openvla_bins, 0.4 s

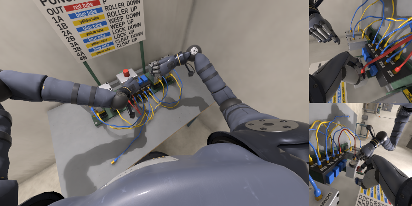R -5 -185 592, -71 -15 69, -57 70 -43, 12, tips 15 28 124, 15 66 125, 7 44 75, -10 40 66, -21 39 60. L -151 -94 617, -49 -21 84, -78 53 -33, 1, tips 18 -33 124, 22 -54 125, 7 -45 63, -10 -43 56, -22 -41 51. Base. Camera 696, 0 -53 -85

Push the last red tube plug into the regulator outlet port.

128 128 128 128 128 128 30 128 128 128 128 128 128 128 128 128 128 128 128 128 128 128 128 128 128 128 128 128 0 128 130 129 127 124 130 128 128 128 128 128 128 128 128 128 128 128 128
